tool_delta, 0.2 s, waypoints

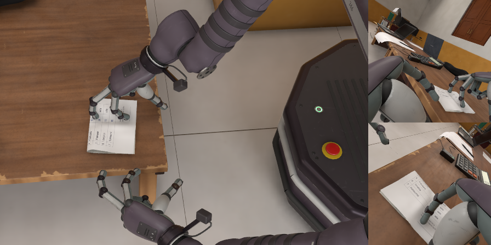R -55 1091 805, 0 100 0, -97 0 -26, 107, tips 16 -36 132, 21 51 140, 3 119 141, -8 24 71, -22 27 64. L -21 1072 626, -10 27 96, 97 24 3, 109, tips 16 37 131, 21 -53 141, 4 -121 141, -8 -24 71, -21 -27 64. Camera 1400, 5 81 58, 100 -6 0

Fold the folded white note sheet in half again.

R578498506503501492501t500499500i500501501m501502500r500499501l500500500 L497508496509520499501t501500501i500500500m501500500r500500501l500500500
